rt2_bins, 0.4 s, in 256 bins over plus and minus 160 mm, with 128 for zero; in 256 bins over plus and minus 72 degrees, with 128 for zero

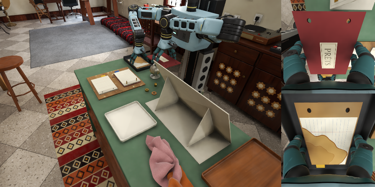R 359 -159 16, 0 0 -100, 100 4 0, 112, tips 19 -71 129, 19 71 129, -19 71 129, -19 -71 129. L 354 163 174, 0 0 -100, 100 4 0, 112, tips 18 70 128, 19 -69 129, -19 -69 129, -19 70 128. Base. Camera 890 887 621, -36 -70 -62, -89 46 0

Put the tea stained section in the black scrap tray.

0 129 128 147 128 128 128 0 128 128 128 128 128 128 128 128 128 128 128 128 128 128 128 128 128 128 8 128 128 128 128 128 128 128 128 128 128 128 128 128 128 128
